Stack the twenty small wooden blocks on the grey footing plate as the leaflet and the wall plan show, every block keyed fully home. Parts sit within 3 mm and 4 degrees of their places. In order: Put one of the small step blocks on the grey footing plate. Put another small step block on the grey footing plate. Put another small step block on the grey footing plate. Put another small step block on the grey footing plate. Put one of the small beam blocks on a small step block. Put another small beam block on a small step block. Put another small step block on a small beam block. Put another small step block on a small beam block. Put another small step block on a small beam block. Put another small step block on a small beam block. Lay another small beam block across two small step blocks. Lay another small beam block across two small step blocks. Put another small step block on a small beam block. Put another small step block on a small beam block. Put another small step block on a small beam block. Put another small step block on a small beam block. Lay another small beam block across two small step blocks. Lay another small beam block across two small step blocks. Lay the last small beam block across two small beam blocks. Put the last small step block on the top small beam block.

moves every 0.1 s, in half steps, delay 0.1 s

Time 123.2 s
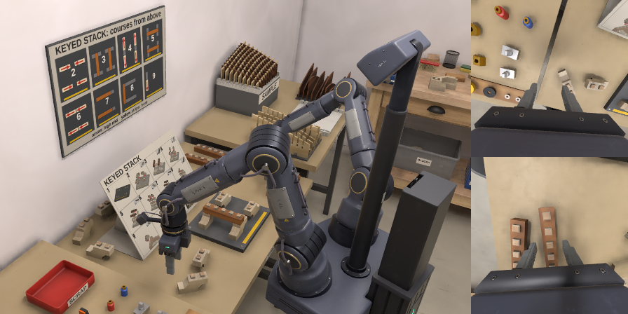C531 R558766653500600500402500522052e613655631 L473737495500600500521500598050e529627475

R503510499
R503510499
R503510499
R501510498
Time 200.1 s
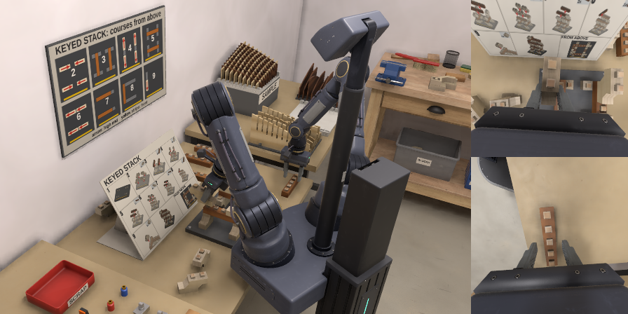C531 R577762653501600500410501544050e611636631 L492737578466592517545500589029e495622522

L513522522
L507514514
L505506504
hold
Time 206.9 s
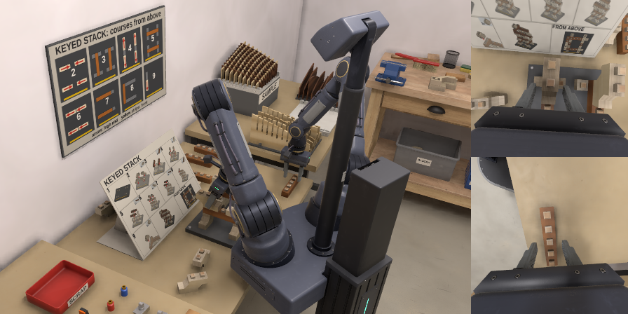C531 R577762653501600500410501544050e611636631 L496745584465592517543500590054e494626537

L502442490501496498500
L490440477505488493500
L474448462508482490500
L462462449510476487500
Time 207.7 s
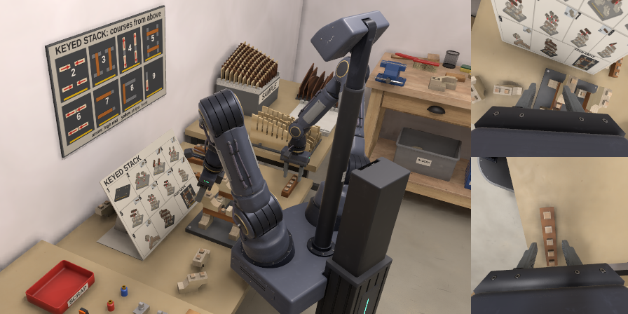C531 R577762653501600500410501544050e611636631 L487728570473594519520487597054e501619502

L457482446512470485500
L459486452512472485500
L461490457512472485500
L465496465511472487500
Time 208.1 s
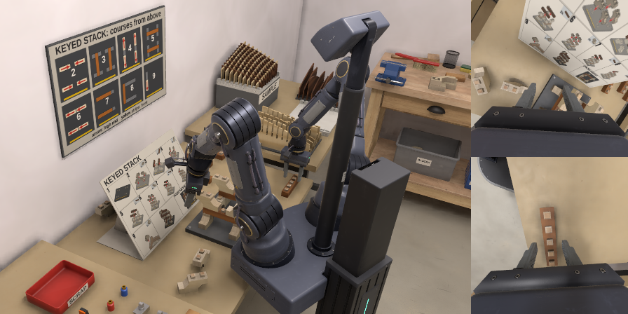C531 R577762653501600500410501544050e611636632 L476724558480595523493475597054e510618489

L465500469511472487500
L467502474510472485500
L471504476510470485500
L473506476512472485500
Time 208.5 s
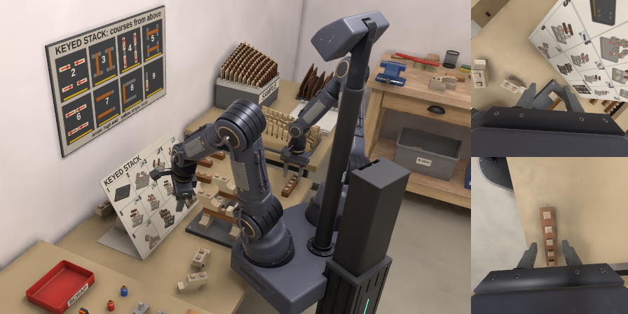C531 R577762653501600500410501544050e611636632 L468724552485595527470469590054e513618487

L474506474512472485500
L471504476511472487500
L471504476511472487500
L471506476512470485500
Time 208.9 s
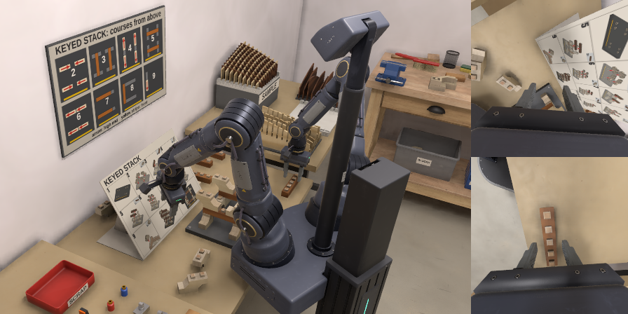C531 R577762653501600500410501544050e611636632 L462725547489594533448466578054e512618488

L473508476512472485500
L473508476512472485500
L473506476512472485500
L473506476512472485500
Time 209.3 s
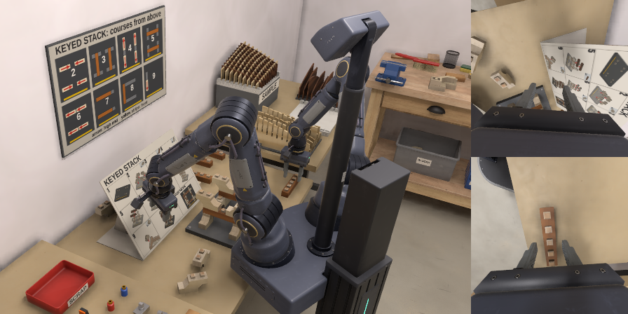C531 R577762653501600500410501544050e611636632 L456727542491592539431466564054e509618490

L472506478512470485500
L473506476512470485500
L472506474512472485500
L474506474512472485500
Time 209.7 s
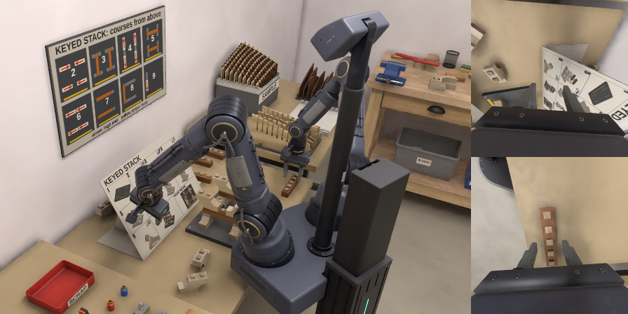C531 R577762653501600500410501544050e611636632 L449729537492588546413471541054e505619493

L473504476512472485500
L473504476512472485500
L471506476512470485500
L471506476512470485500
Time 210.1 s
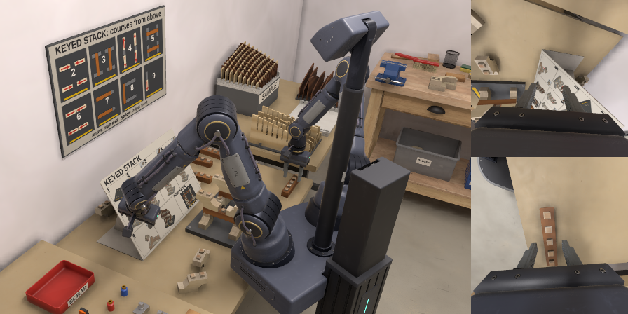C531 R577762653501600500410501544050e611636632 L443730532492585553404479519054e499620495

L471506476512472485500
L470506477512472485500
L470504477511472487500
L472504478511474487500
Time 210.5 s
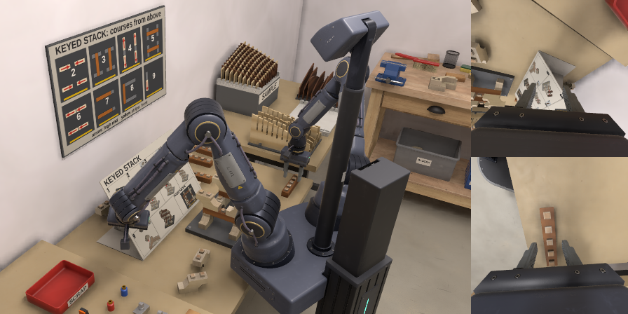C531 R577762653501600500410501544050e611636632 L436732527489581558401490495054e492623497

L476504480511476489500
L481504484508480490500
L487502489505486493500
L493500491504490495500
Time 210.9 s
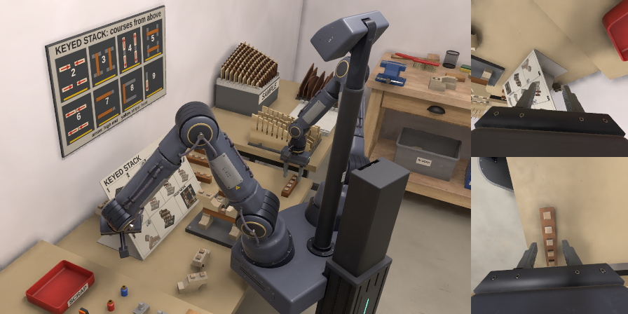C531 R577762653501600500410501544050e611636631 L431733523485578561402499478054e487626498

L496500494503494497500
hold
L501498498
hold
hold
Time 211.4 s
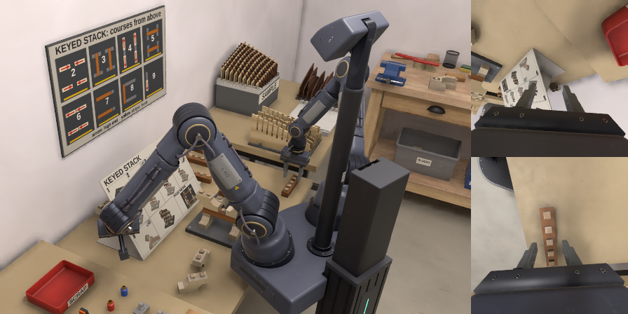C531 R577762653501600500410501544050e611636631 L429733522485577562403501475054e486627498

hold
hold
hold
L504498500
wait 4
R502502501
R502506501
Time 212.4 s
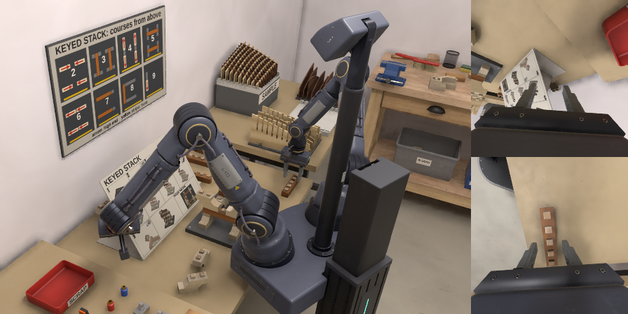C531 R577762653501600500410501544050e611636631 L430733522485577562403501475054e486627498

R502510501
R503510499
R503510499
R501512498
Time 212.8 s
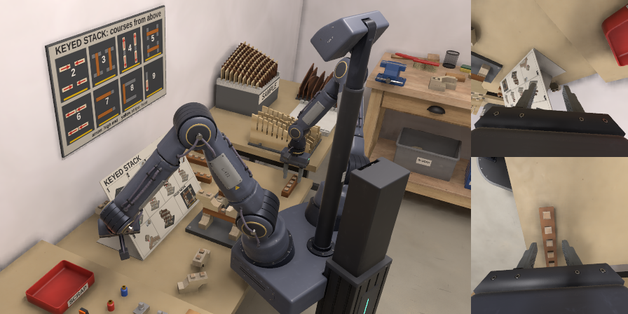C531 R577764653501600500410501544050e610637633 L430733522485577562403501475054e486627498

R500512500
R500510500
R503510499
R503510499
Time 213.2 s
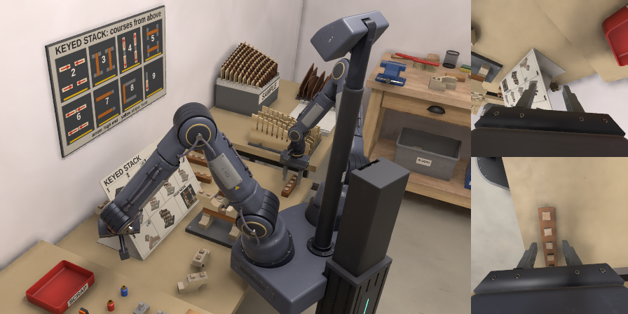C531 R577767653501600500410501544050e609639634 L430733522485577562403501475054e486627498

R501510498499500502500
R501510498
R501510498
R501510498
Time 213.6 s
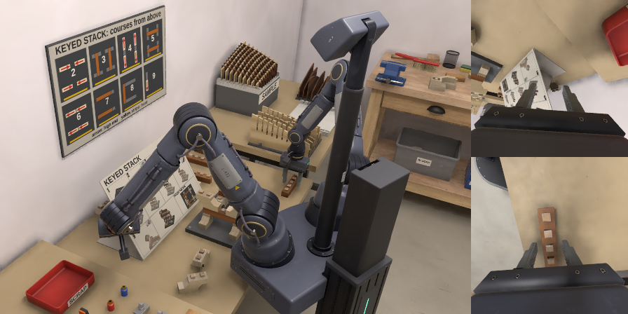C531 R577769653500600500410500544050e608641636 L430733522485577562403501475054e486627498

R503510499
R502510501
R502508501
R501506498
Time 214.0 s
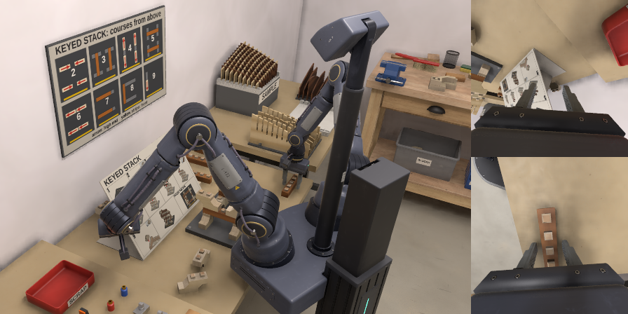C531 R577771653500600500410500544050e607642637 L430733522485577562403501475054e486627498

hold
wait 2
R503498499500500500460
R503500499500500500460
R501500498500500500460
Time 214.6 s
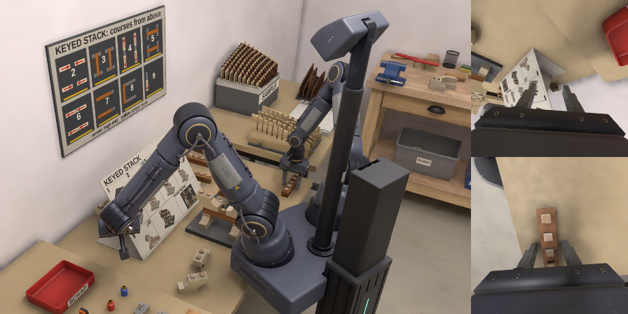C531 R577772653500600500410500544050e606643638 L430733522485577562403501475054e486627498

hold
R502498501500500500460
R502498501500500500467
hold
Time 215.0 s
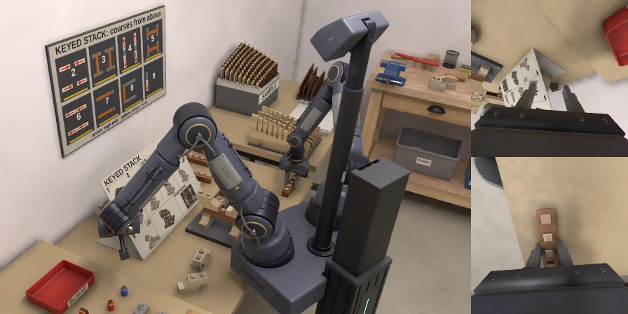C531 R577772653500600499410500544029e606643638 L430733522485577562403501475054e486627498

hold
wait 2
R501488498
R501474496
R503456499
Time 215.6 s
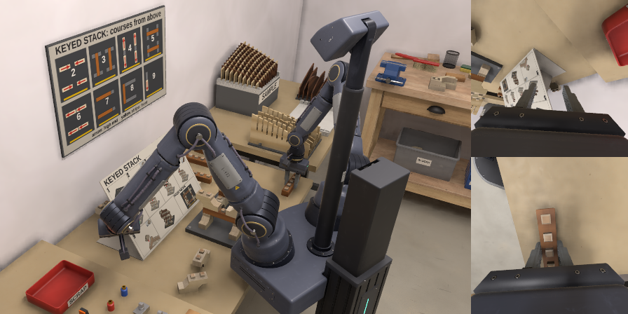C531 R576771653500600500410500544029e606642637 L430733522485577562403501475054e486627498

R502442501
R498426499
R499418497
R500412496
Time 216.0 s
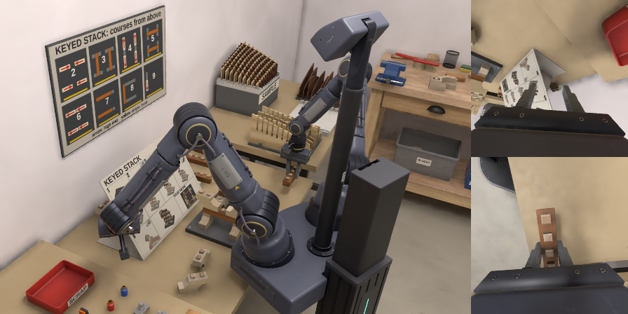C531 R576757653500600500410500544029e613635630 L430733522485577562403501475054e486627498

R497412492500500500500
R490420481
R484426470
R470438456
